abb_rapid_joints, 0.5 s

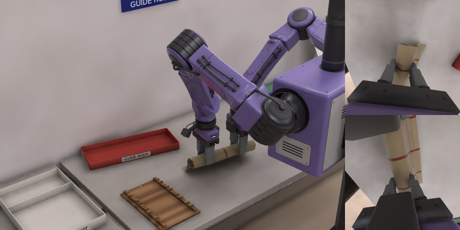R joints 107 18 52 112 -68 -64 30, 391 -40 862, 0 0 -100, 96 -27 0, 39. L joints 123 10 32 110 -52 -42 -26, 428 93 863, 0 -1 -100, 96 -27 0, 39. Torso joints 783. Base. Camera -582 1209 1815, 64 -61 -46, -70 -72 -2
T_ROB_R: MoveAbsJ [106.9,17.8,52.3,111.7,-68.3,-63.6,29.7], vmax, fine, tool0;
T_ROB_R: g_MoveTo 39.2;
T_ROB_L: MoveAbsJ [122.7,10.0,32.4,110.2,-52.2,-42.0,-25.7], vmax, fine, tool0;
T_ROB_L: g_MoveTo 39.2;
Set_torso [782.8];
Set_base [0.0,0.0,0.0];

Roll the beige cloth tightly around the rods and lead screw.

T_ROB_R: MoveAbsJ [109.7,19.7,54.5,113.1,-64.3,-66.8,29.2], vmax, fine, tool0;
T_ROB_R: g_MoveTo 35.5;
T_ROB_L: MoveAbsJ [125.8,12.1,34.2,111.3,-48.6,-45.9,-26.9], vmax, fine, tool0;
T_ROB_L: g_MoveTo 35.5;
Set_base [0.1,0.0,0.0];
